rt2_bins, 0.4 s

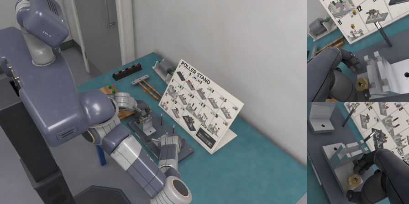R 401 -206 58, 0 1 -100, 82 57 0, 43, tips 16 18 125, 23 76 126, 6 76 125, -10 40 66, -22 39 60. L 413 51 53, -1 0 -100, -97 -26 1, 46, tips 17 -14 125, 23 -75 125, 6 -76 125, -10 -40 66, -21 -39 59. Base. Camera -109 -733 1130, 42 56 -71, 79 -61 0

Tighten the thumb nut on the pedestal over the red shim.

0 128 129 128 128 128 128 142 128 128 128 128 128 128 128 128 128 128 128 128 128 128 128 119 127 127 128 128 156 140 129 124 128 128 128 128 128 128 128 128 128 128 128 128 128 128 128 128
